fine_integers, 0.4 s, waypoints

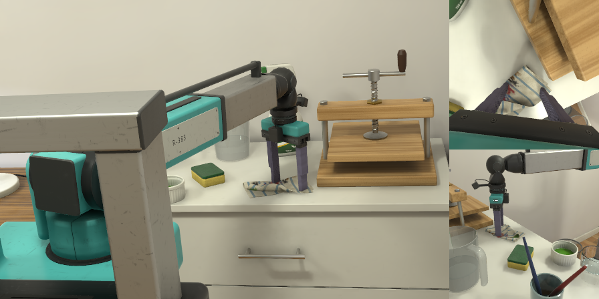R 764 -248 835, 0 -1 -100, -60 -80 1, 86. Camera -1041 -493 1565, 92 21 -33, 19 -98 -9
76350,-24822,83462,29664,-9985,2,8616

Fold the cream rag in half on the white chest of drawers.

75033,-26574,83350,29664,-9985,3,11016
